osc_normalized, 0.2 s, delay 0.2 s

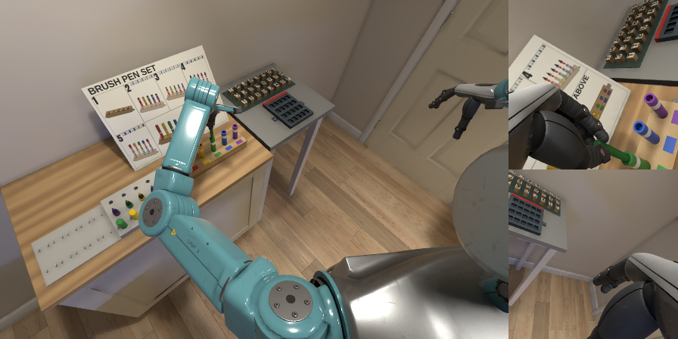R 484 -296 302, 0 0 -100, 100 0 0, 96, tips 15 -12 123, 21 106 124, 4 106 125. L 623 359 174, -1 3 -100, -100 -8 1, 2, tips 15 -38 125, 24 -55 125, 6 -53 126. Base. Camera 53 309 742, 56 -11 -82, -10 -99 6

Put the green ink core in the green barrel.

[0.000, 0.000, 0.000, 0.000, 0.000, 0.000, -1.00, 0.000, 0.000, 0.000, 0.000, 0.000, 0.000, 0.000, 0.000, 0.000, 0.000, 0.000, 0.000, 0.000, 0.000, 0.000, 0.99, 0.000, 0.000, 0.000, 0.000, 0.000, 0.000, 0.000, 0.000, 0.000, 0.000, 0.000, 0.000]
